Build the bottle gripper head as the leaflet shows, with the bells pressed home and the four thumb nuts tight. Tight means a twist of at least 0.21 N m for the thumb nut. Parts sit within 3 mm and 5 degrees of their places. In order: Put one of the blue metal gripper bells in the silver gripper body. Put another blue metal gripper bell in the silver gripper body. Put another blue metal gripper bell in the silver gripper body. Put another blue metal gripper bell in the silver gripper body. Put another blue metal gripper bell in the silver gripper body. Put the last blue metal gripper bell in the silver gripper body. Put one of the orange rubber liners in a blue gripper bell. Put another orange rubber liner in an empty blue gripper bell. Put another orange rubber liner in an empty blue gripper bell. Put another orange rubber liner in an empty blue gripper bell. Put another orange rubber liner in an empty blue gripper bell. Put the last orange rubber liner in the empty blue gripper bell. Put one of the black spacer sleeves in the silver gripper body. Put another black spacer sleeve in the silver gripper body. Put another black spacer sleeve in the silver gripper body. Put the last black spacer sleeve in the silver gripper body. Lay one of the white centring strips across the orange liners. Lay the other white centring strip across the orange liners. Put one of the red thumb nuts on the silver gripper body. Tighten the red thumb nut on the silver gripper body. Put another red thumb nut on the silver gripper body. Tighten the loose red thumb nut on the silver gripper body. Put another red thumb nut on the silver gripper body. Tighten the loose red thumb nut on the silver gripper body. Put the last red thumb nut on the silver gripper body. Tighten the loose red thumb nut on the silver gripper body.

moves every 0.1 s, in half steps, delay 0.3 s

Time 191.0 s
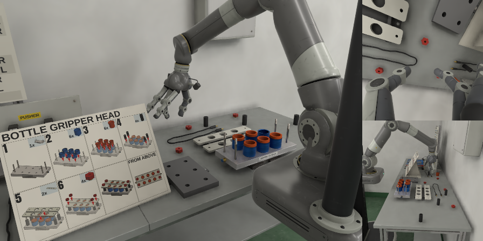C521 R487586515479598496435483426056t500459675i530624657m500539677r470624657e569483454

R409506487509468507500
R410508486509468507500
R411506487508468509500
R413506488508468509500
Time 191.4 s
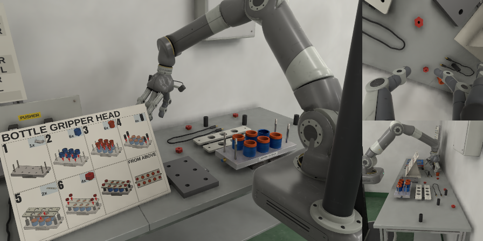C521 R467587513475597496457485411056t500459675i530624657m500539677r470624657e560490460

R413510488509470507500
R417510486508476506500
R423510488508480506500
R429514490506488505500
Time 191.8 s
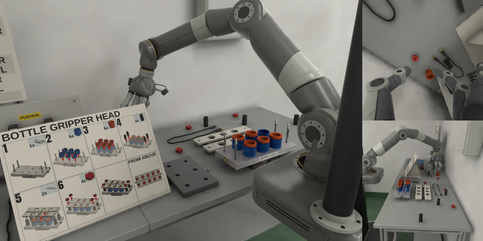C521 R447589510471596495480488403056t500459675i530624657m500539677r470624657e550499464

R432518490502494504500
R437518489
R442516490502500501500
R445516490
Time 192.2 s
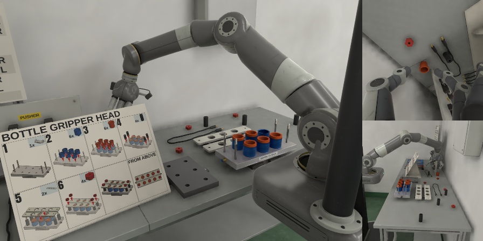C521 R431592508469595494491491401056t500459675i530624657m500539677r470624657e538509465

R449522491
R460528497
R472530501
R483528502
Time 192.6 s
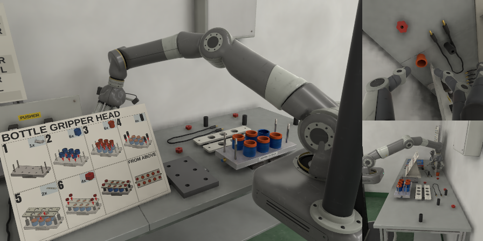C521 R419596505469595494491491401056t500459675i530624657m500539677r470624657e527520463

R493524502
R496516502
R498512503
hold
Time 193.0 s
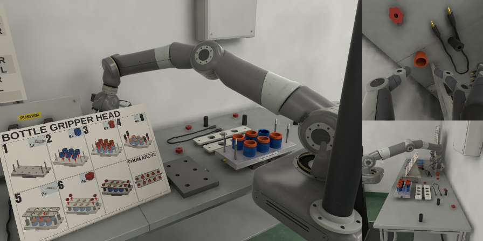C521 R414602505469595495491492401056t500459675i530624657m500539677r470624657e523526462

hold
hold
hold
R498506499
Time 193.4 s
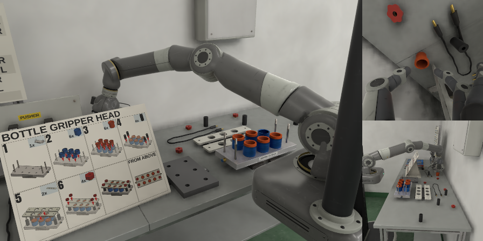C521 R414604506469595495491492401056t500459675i530624657m500539677r470624657e522528462

R498512499500502500500
R496520499
R494524501500504500500
R494526501
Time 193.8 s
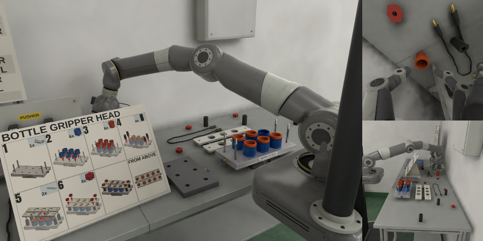C521 R414605506469595495491492401056t500459675i530624657m500539677r470624657e522528462

R496524499
R498520499
R500516500
R502514501
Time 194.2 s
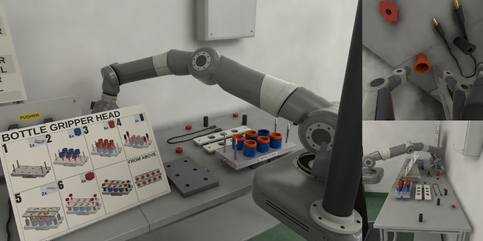C521 R413611506469595495489492401056t500459675i530624657m500539677r470624657e521531463

R502512501
R500510500
hold
R500502500
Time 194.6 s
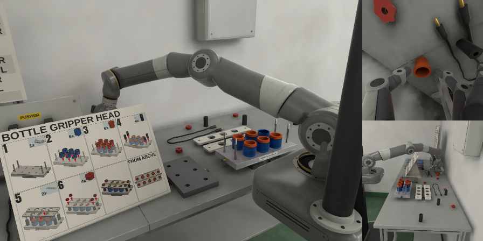C521 R413614506469595496489492401056t500459675i530624657m500539677r470624657e521532463

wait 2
Rt500508500m500492500
Rt500501500m500499500
Rt500504500i500497502m500494500r500499501
Rt500504500i500501500r500500499
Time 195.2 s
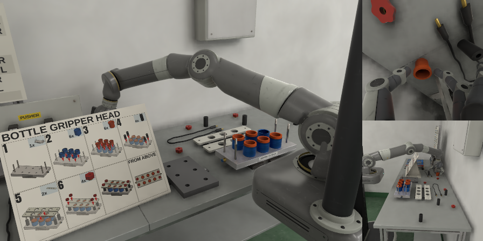C521 R413615506469595496489492401056t500459675i530624657m500539677r470624657e521532463

hold
Rt500504500m500496500r500501499
Rt500504500m500496500
Rt500499500m500501500
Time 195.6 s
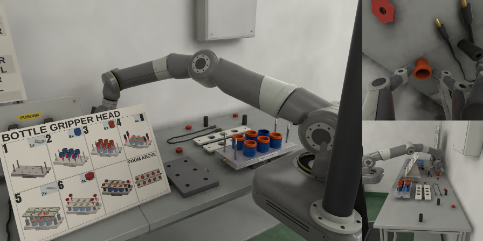C521 R413615506469595496489492401045t500464676i530624657m500532677r470623659e521532463

Rt500503499i500497502m500495499r500502498
Rt500507498i500493506m500489497r500498502
Rt500510498i500493506m500486496r500494505
Ri500492506r500492506
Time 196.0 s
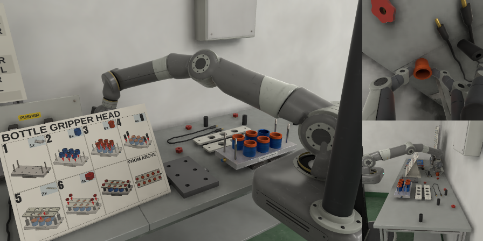C521 R413615506469595496489492401042t500466676i530625656m500531678r470622659e521532463

Rt500509498i500492506m500486497r500491507
Rt500509498i500492506r500492506
Ri500492505r500493505
Ri500492505m500486496r500497502
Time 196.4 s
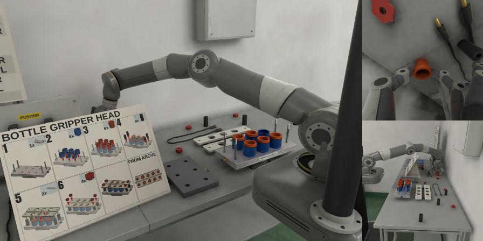C521 R413615506469595496489492401039t500468675i530616664m500530677r470615665e521532463

Ri500492505
R500498500i500492505
R502494501i500492504r500499501
R502484501
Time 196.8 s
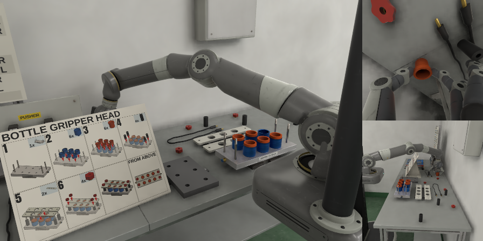C521 R413615506469595496489492401038t500468675i530606670m500530678r470608670e521532463

R500476500
R501466498i500497501r500500499
R502458497
R510450500
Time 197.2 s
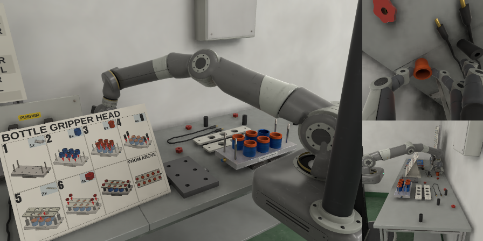C521 R413612506468595496489492401038t500468675i530597675m500530678r470607671e521531463

R520448500500502500500
R537450501
R554452502498504499500
R570460504496506499500
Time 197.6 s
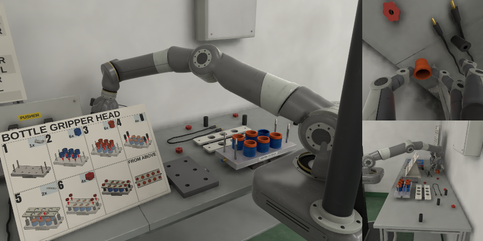C521 R414603506468595496489492401038t500468675i530595676m500530678r470602674e524524462

R584470507496508499500
R594476510496512499500
R598480510498516499500
R597486509498520496500
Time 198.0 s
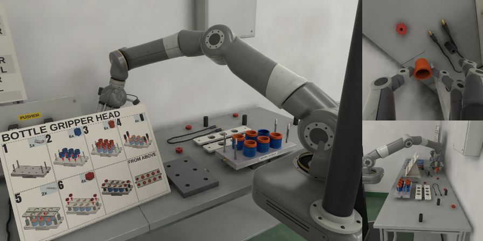C521 R429593507468595496484491402038t500468675i530595676m500530678r470602674e537508464

R594490510498526496500
R591490513498530496500
R594488512500532497500
R594488512498532499500
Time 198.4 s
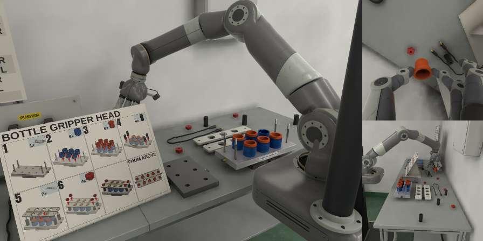C521 R448590509469595500471490405038t500468675i530595676m500530678r470602674e553494460

R596488514498532499500
R596488516498532499500
R597492515500534500500
R597494512500534500500
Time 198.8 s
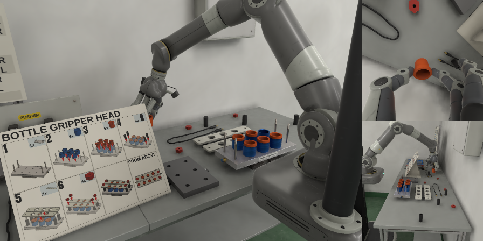C521 R469587512470595507448490415038t500468675i530595676m500530678r470602674e565482452

R593494511500532500500
R591492507501530498500
R594490497500530497500
R597490486498530499500
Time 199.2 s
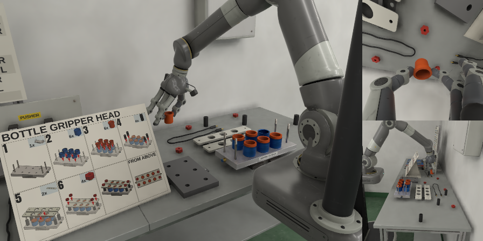C521 R490586515472595515428489431038t500468675i530595676m500530678r470602674e574475443

R599496486498530499500
R598498485497530498500
R598498485498530496500
R598498485500530497500
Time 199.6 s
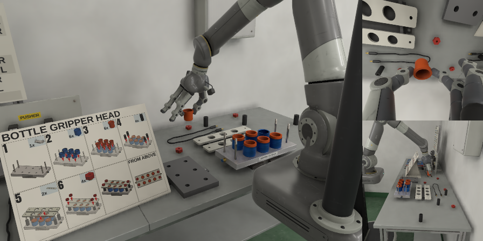C521 R512584514476595521414489450038t500468675i530595676m500530678r470602674e581469430

R598498488498532499500
R597496489498530499500
R597494486501530498500
R595494482501530498500
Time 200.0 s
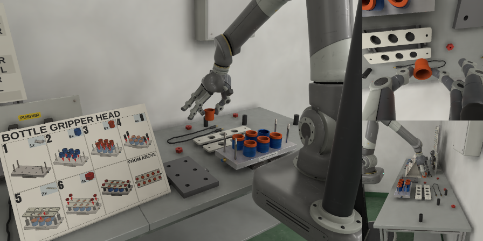C521 R533584511482595525405490471038t500468675i530595676m500530678r470602674e585465418

R593498481501530498500
R588504477500530500500
R582506470500532500500
R575508465500530497500
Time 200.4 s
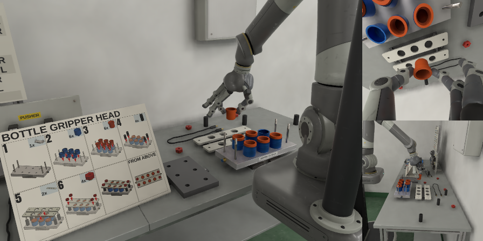C521 R555582508488595529401489494038t500468675i530595676m500530678r470602674e587464406

R568512464500528497500
R556516470498524499500
R541520476500518500500
R526522482501512498500
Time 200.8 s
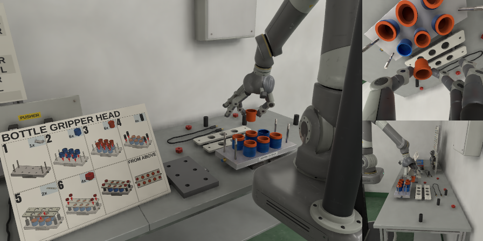C521 R573584501495595532402489517038t500468675i530595676m500529678r470602674e587464397

R513522490500506497500
R504520495498502499500
R500516500
R500510500
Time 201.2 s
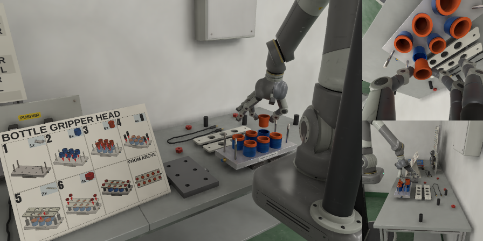C521 R581589497499595532405489529038t500468675i530595676m500529678r470602674e587464396

R501506498
hold
hold
R498500499
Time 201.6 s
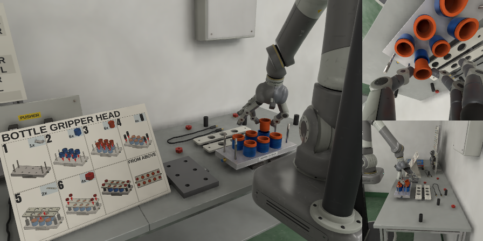C521 R581592497499595532405490529038t500468675i530595676m500529678r470602674e587464398

hold
hold
hold
R499500502
